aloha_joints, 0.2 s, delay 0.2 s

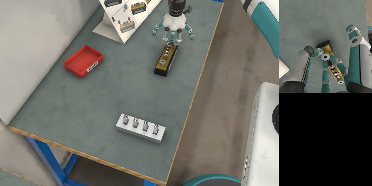R joints 49 71 60 0 49 -149, 504 -513 919, -1 0 -100, -17 98 0, 25, tips 0 -21 147, 89 -29 145, 12 16 147, -12 17 148, -89 -28 145. Torso joints 863. Base. Camera 305 443 1783, 21 -57 -80, -94 -35 0
[0.857, 1.239, 1.048, -0.004, 0.857, -2.600, 0.16, 0.000, -0.021, 0.147, 0.089, -0.029, 0.145, 0.012, 0.016, 0.147, -0.012, 0.017, 0.148, -0.089, -0.028, 0.145, 0.863, 0.000, 0.000, 0.000]

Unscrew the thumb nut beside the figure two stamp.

[0.856, 1.239, 1.048, -0.004, 0.857, -2.600, 0.19, 0.000, -0.023, 0.147, 0.102, -0.033, 0.137, 0.014, 0.018, 0.147, -0.014, 0.020, 0.148, -0.102, -0.033, 0.137, 0.863, 0.000, 0.000, 0.000]
